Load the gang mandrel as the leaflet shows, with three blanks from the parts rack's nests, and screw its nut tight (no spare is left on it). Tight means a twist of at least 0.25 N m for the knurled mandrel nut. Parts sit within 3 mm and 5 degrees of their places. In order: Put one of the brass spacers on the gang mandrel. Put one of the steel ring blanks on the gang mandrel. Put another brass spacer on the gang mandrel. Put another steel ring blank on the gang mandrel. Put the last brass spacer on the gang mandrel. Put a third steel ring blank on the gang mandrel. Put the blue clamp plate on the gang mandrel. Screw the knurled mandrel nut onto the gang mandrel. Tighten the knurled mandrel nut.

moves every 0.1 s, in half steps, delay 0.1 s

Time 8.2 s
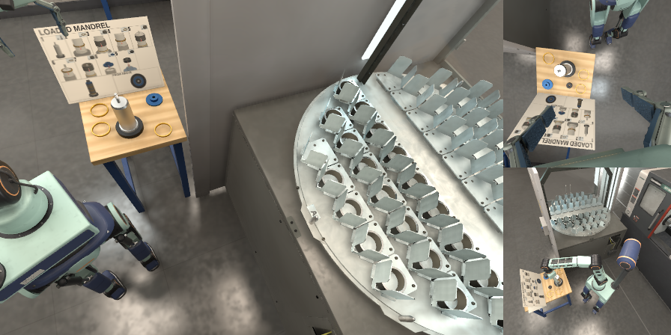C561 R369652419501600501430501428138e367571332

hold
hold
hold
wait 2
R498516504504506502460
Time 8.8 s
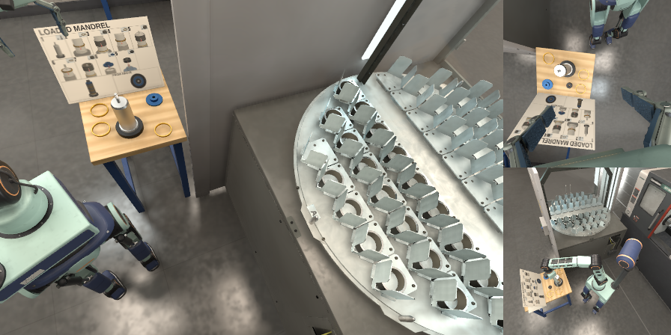C561 R369652419501600501430501428138e367571332

R494534509507512503460
R491556515513518506460
R489576519517524508460
R490586521520528509470
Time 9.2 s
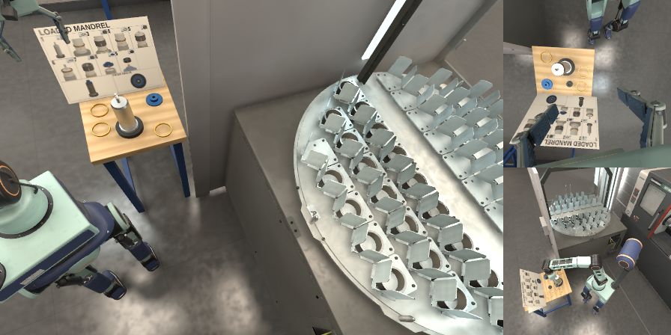C561 R368659421498600506425502434120e368571332

R487590525520530509500
R487590525523530509500
R487590525523530509500
R491590523522530507500
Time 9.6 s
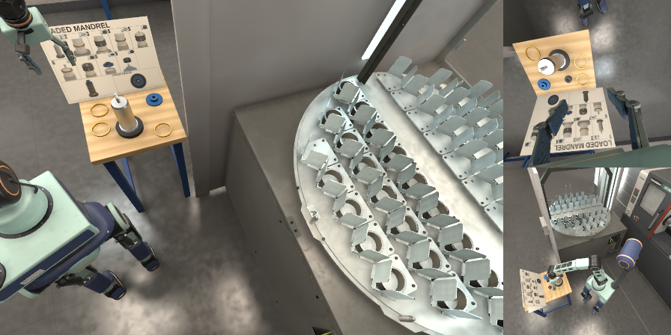C561 R365678426494598521412505453090e366571334

R492590524522530507500
R492590524523532506500
R496586524522532505500
R498584523521532503500
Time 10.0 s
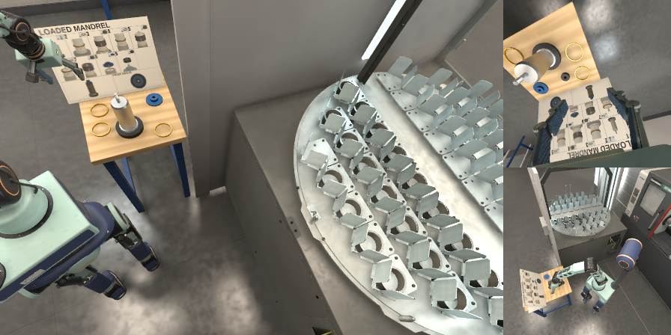C561 R363698432495593537403505475090e363574341

R501582521521532503500
R503580519520532501500
R503580519518534502500
R503578519517534501500
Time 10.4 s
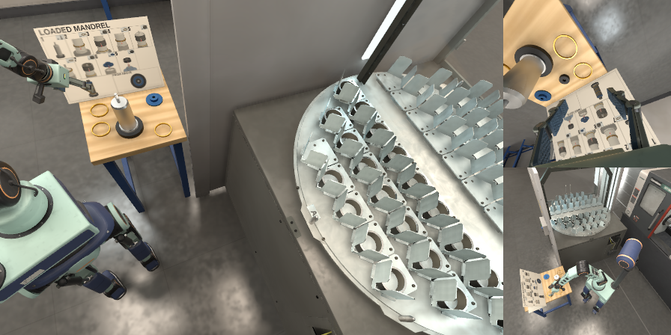C561 R363716437504586551400505499090e360581355

R506578520519534500500
R506574520519532500500e473572572
R506572520518532498500e469578566
R509568518517532496500
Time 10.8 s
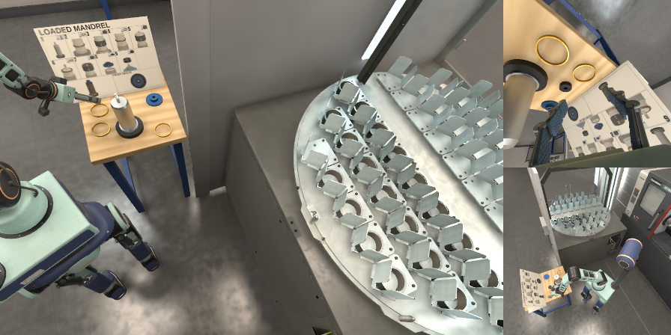C561 R363732441518579559403503525090e355595371

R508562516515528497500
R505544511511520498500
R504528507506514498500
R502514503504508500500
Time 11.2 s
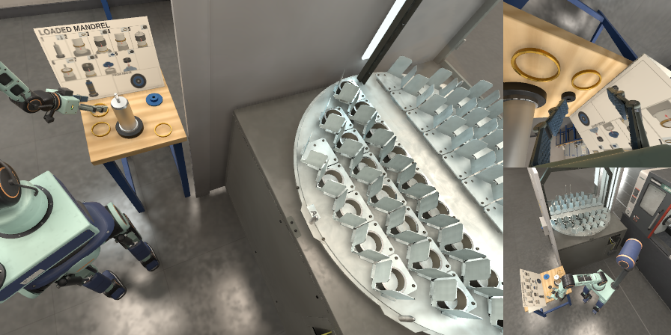C561 R365745445531572562410501544090e347610381

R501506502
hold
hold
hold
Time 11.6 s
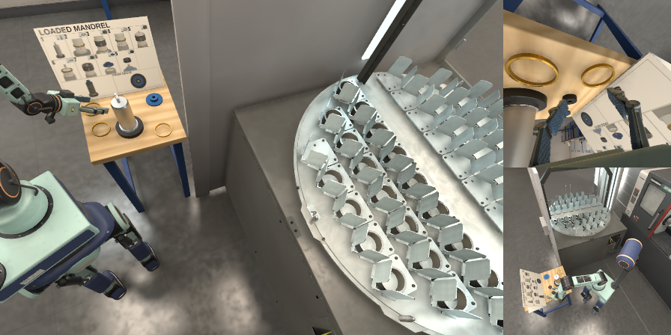C561 R365747445534571562412500548090e346613382

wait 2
R497500502500494500500
R494500502500488500500
R489500502500478500500
R486500504500470500500
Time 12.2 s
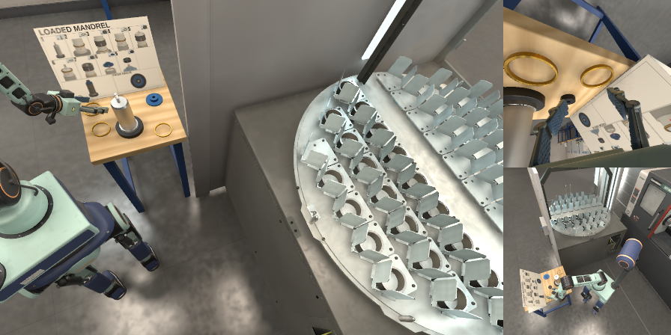C561 R365747446531571563410500544090e347613382

R486500504500466500500
R483500504501464502500
R483502504501464502500
R483502504501464502500
